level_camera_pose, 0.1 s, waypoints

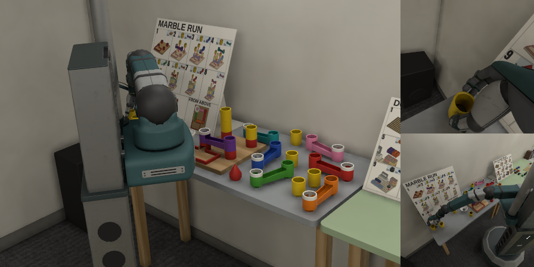R -347 804 2124, -35 93 8, 23 0 97, 48, tips 16 16 124, 21 79 125, 4 79 125. Base. Camera 855, -2 40 92, 100 6 0
R413701781465593508523500597048t500500500i500500500m500500500 B500500500

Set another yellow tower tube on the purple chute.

R413701781465593509524500597039t500504500i500494500m500494500 B501500500
